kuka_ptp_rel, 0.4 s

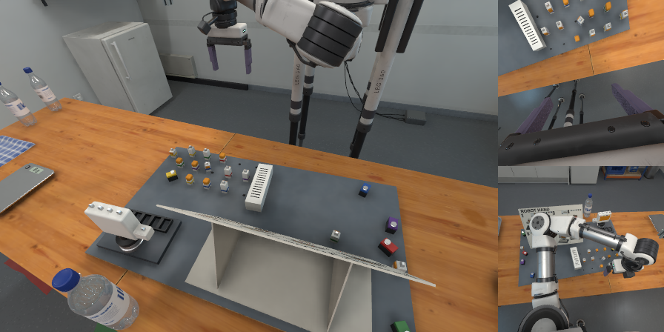R joints -6 105 66 125 -116 -100 -124, 412 -305 313, 0 0 -100, -1 -100 0, 110. Torso joints 612. Base. Camera 1060 67 591, -63 -34 -70, -40 91 -8

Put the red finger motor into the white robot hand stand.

PTP_REL {A1 -18.28, A2 -3.27, A3 -1.06, A4 8.83, A5 1.36, A6 0.73, A7 22.30}
GRIP(51.8)
